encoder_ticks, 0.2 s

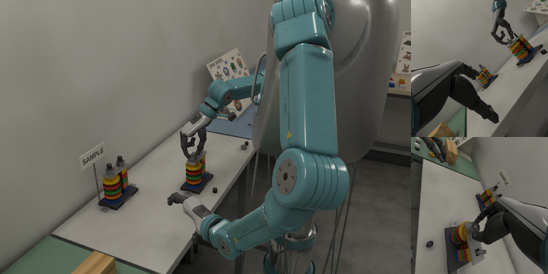R joints 20 23 -60 105 13 -59 24, 351 -22 132, 0 0 -100, 77 64 0, 10, tips 9 30 124, 20 65 125, 6 44 70. L joints -20 48 -40 86 35 37 -5, 274 250 82, 55 -33 -77, -66 40 -64, 96, tips 15 12 123, 21 -106 124, 4 -106 125. Torso joints 503. Base. Camera -36 970 710, 30 -85 -44, -94 -33 0
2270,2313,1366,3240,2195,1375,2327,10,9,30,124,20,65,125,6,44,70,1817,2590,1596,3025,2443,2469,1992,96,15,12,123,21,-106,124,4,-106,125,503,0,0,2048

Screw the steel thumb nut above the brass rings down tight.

2270,2313,1367,3241,2195,1375,2327,0,18,38,122,16,57,124,6,44,69,1817,2590,1596,3025,2443,2469,1992,96,15,12,123,21,-106,124,4,-106,125,503,0,0,2048
